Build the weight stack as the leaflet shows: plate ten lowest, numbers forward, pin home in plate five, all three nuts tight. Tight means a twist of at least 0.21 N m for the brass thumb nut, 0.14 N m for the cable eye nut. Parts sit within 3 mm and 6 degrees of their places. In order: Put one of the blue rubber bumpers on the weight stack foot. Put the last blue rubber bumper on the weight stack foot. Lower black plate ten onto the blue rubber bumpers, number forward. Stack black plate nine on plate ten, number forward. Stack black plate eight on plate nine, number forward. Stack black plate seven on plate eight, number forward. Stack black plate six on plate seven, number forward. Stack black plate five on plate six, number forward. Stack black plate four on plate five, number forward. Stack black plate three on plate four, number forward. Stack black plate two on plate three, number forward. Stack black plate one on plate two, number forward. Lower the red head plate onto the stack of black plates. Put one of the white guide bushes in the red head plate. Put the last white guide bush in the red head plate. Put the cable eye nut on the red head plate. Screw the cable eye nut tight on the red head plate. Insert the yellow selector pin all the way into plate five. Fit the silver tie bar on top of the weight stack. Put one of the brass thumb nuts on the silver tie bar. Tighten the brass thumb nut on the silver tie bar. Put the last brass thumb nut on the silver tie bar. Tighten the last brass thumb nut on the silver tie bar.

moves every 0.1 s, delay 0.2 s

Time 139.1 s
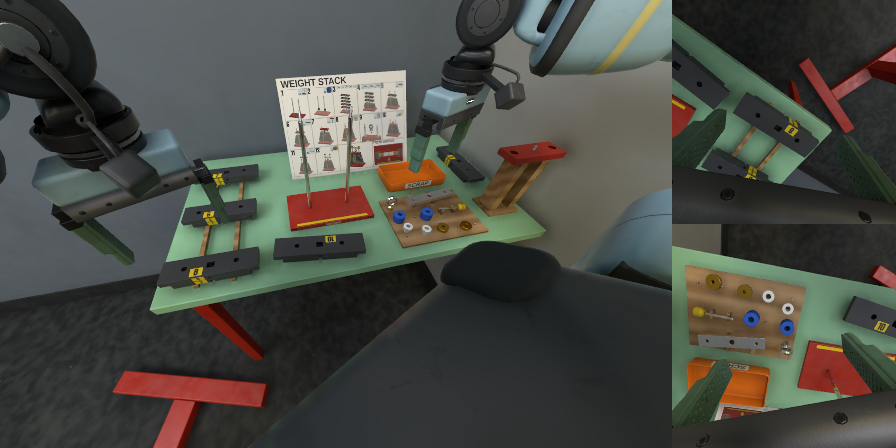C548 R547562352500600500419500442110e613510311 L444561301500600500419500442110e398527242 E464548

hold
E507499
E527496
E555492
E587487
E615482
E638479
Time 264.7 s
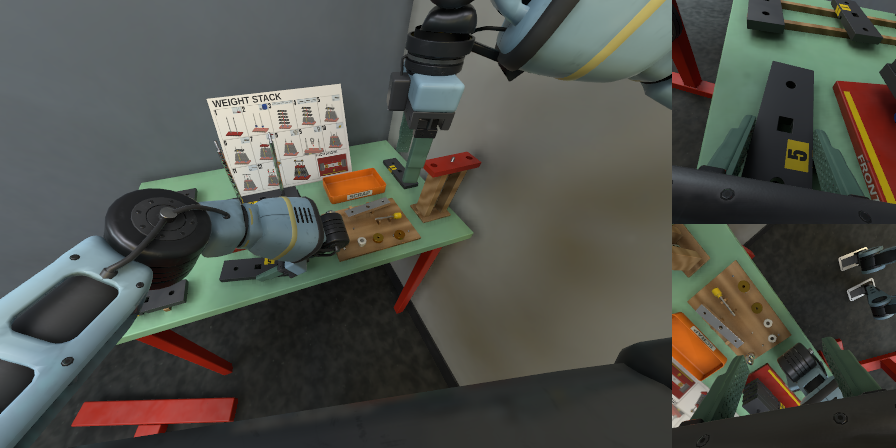C549 R526552329500600500493500400074e594518299 L449627326416554492490501600056e443554293 E493549

L501469504500514494500
L502472504499514494500
L501476503499513494500
L501479502499512495500
L501483502499510497500
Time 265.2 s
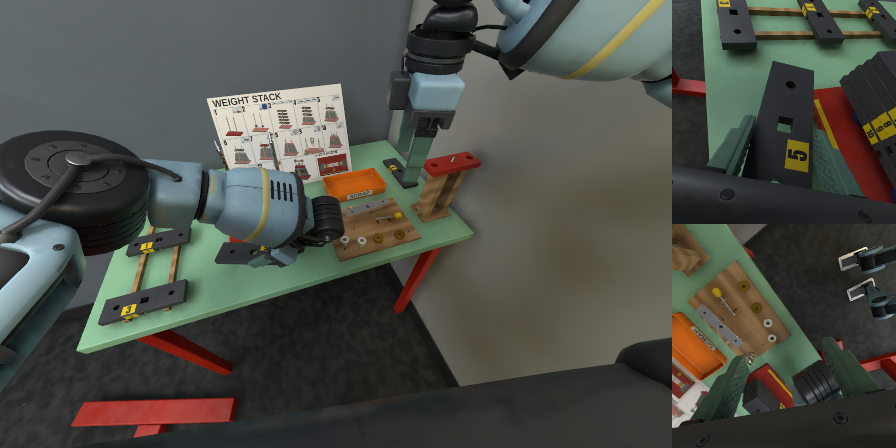C549 R526552329500600500493500400074e594518299 L449612328423563509512500599056e433536294 E493549

L501488502499507498500
L501492501500503499500
hold
hold
hold
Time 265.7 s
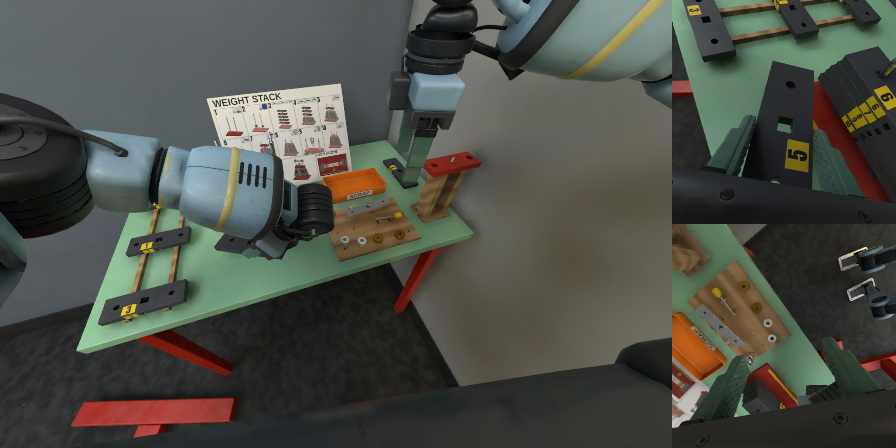C549 R526552329500600500493500400074e594518299 L450605330431569520528500596056e427529293 E493549

L501490500500504502500
L501482499501509502500
L502474499501513502500
L502472498501516502500
L503471499501517502500
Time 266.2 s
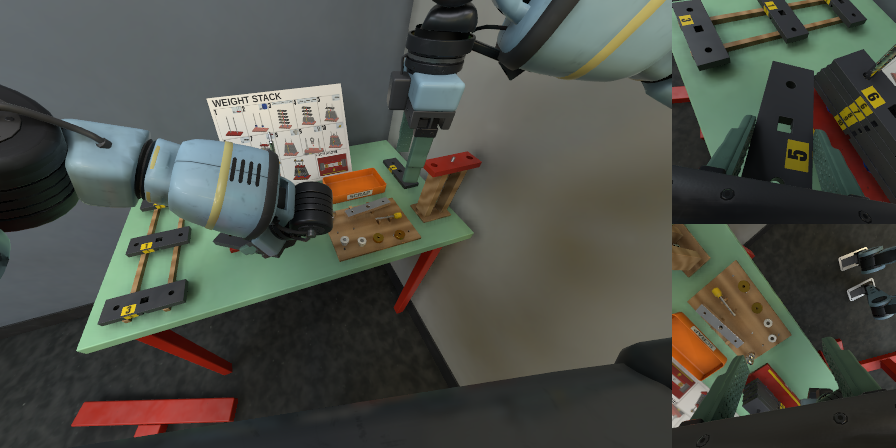C549 R526552329500600500493500400074e594518299 L450602330431568525534500594056e425526292 E493549

L503473499500517502500e489475490
L503474499501518502500e488476489
L503476498501518502500e486477488
L503476499501518502500e485480488
L503478499501518502500e484482487
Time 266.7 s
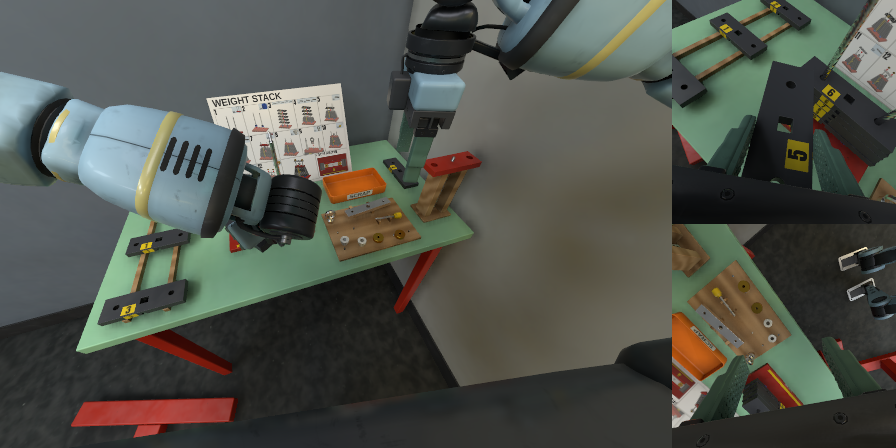C549 R526552329500600500493500400074e594518299 L451587329443566549565500576056e418513287 E493549

L504478500502518502500e483483486
L504478500502518501500e480486485
L504477500502517501500e474495487
L503478501502517501500e472500487
L503479502502518501500e473496484
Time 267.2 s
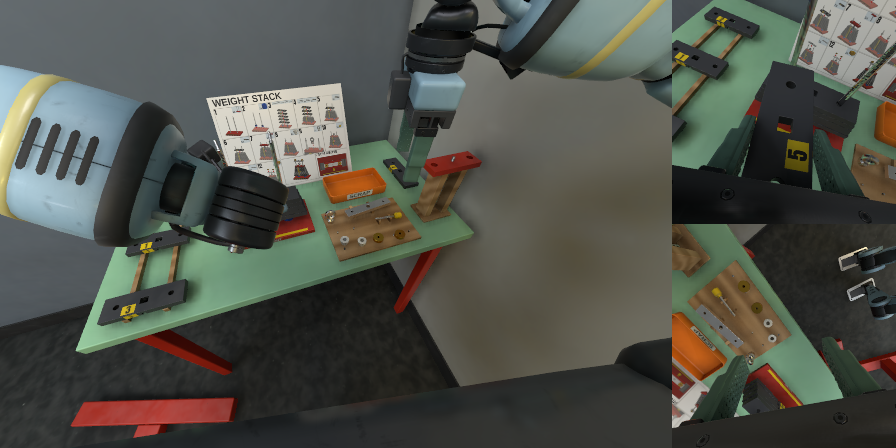C549 R526552329500600500493500400074e594518299 L453576329463565567587500549056e409504280 E493549

L503478502502518501500e470499483
L502479502502518501500e468507484
L501480503502518501500e470507482
L501480504503518500500e473502479
L502480504503518500500e473507480
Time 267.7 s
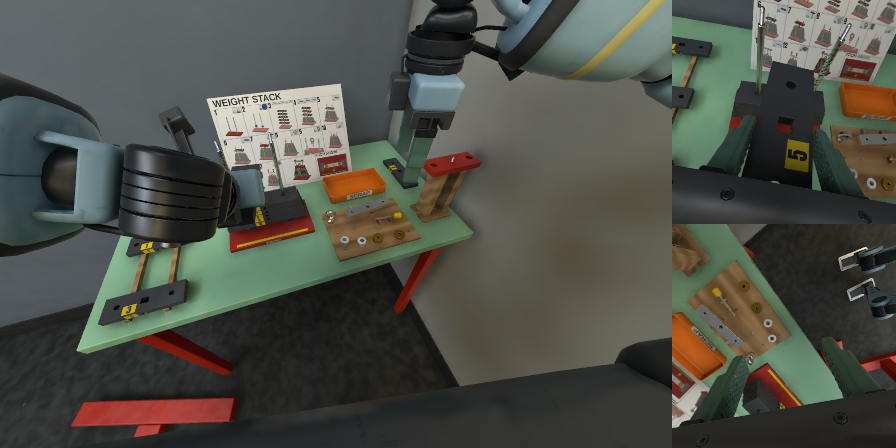C549 R526552330500600500493500400074e594518299 L454566331487563577599501516056e392506272 E493549

L501481506502518500500e473514482
L499483508502518500500e476513482
L499483510503518500500e480507482
L499483511503518500500e484504483
L499486512502518500500e487504486
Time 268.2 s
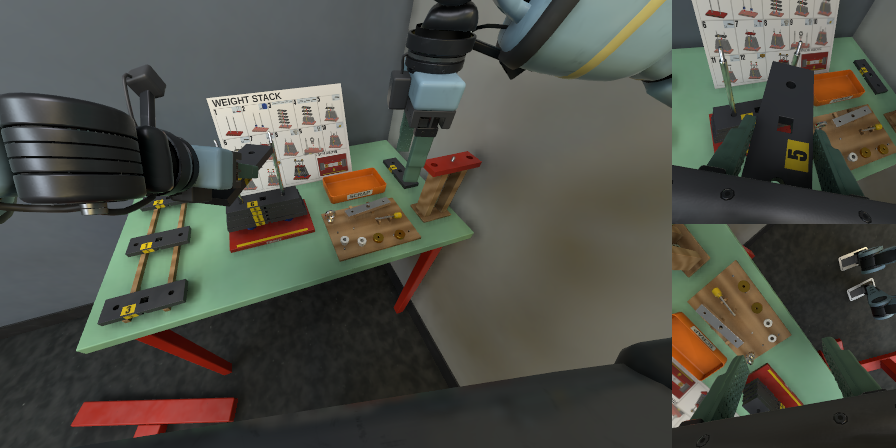C549 R526552329500600500493500400074e594518299 L455557334515561578598500481056e378511262 E493549

L497488513502517499500e490505489
L497489514502517499500e493504492
L497491515502518499500e495506496
L496493515502518499500e496508499
L496496515503517499500e496517504
